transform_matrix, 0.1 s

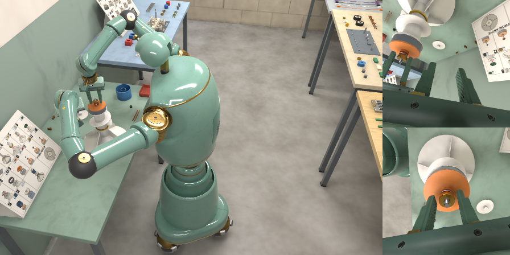R 461 1 1017, 0 0 -100, 94 34 0, 35. L 493 162 1073, 37 -52 -77, 81 58 0, 36. Base. Camera -220 1119 1992, 13 -72 -69, -98 -19 0
right matrix: -0.341 0.940 0.002 0.461 0.940 0.341 0.003 0.001 0.002 0.002 -1.000 1.017; gripper: 0.035
left matrix: -0.449 0.813 0.370 0.493 0.626 0.582 -0.519 0.162 -0.637 -0.001 -0.771 1.073; gripper: 0.036
base: 0.000 0.000 0.000

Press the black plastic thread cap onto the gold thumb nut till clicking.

right matrix: -0.407 0.914 0.001 0.460 0.914 0.407 0.003 0.001 0.002 0.002 -1.000 1.021
left matrix: -0.449 0.813 0.370 0.493 0.627 0.582 -0.518 0.162 -0.637 -0.001 -0.771 1.073
